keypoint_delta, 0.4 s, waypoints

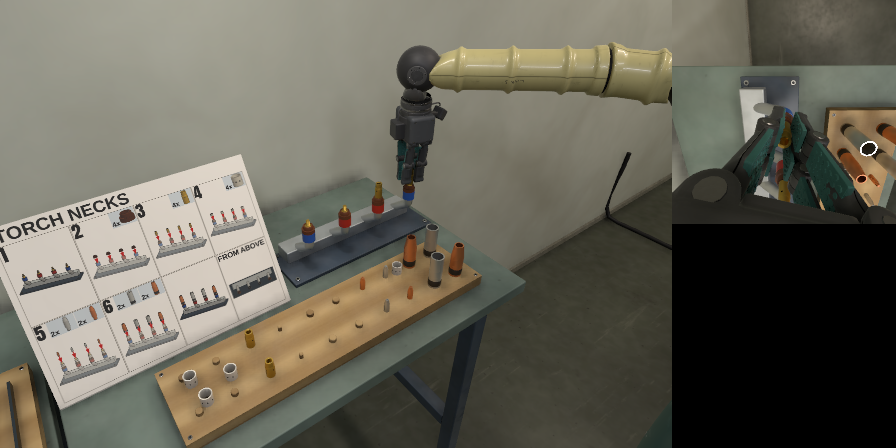R 156 518 917, 0 100 0, 30 0 -95, 10. Camera 643, -1 58 81, 100 2 0

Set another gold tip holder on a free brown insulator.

R500501500518501488480501511
